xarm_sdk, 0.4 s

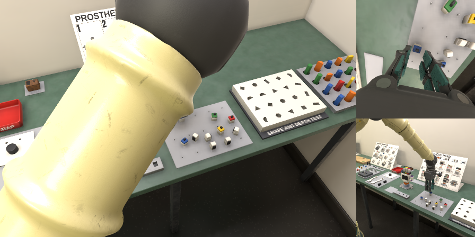R 766 -544 64, 0 0 -100, -95 -31 0, 31. Base. Camera 185 -496 751, 62 -5 -78, -6 -100 2
arm.set_servo_cartesian([766.4, -544.5, 64.3, 179.9, 0.1, -72.0])
arm.set_gripper_position(236)
base.move(0.0, 0.0, 0.0)

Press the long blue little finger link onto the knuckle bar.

arm.set_servo_cartesian([766.5, -545.2, 39.6, 179.9, 0.1, -72.5])
base.move(0.1, 0.0, 0.0)
